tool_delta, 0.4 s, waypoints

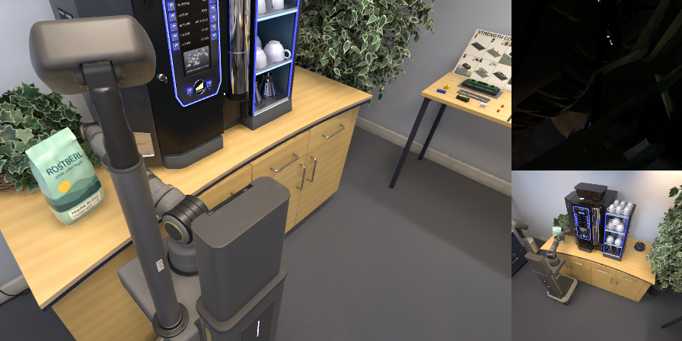R -679 772 1102, -27 90 35, -55 -44 71, 40, tips 13 13 104, 18 65 106, 3 66 105. Base. Camera 1667, 2 64 77, 100 -3 0

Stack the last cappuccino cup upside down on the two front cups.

R518488491500500500499t500500500i500500500m501499500 B500500500
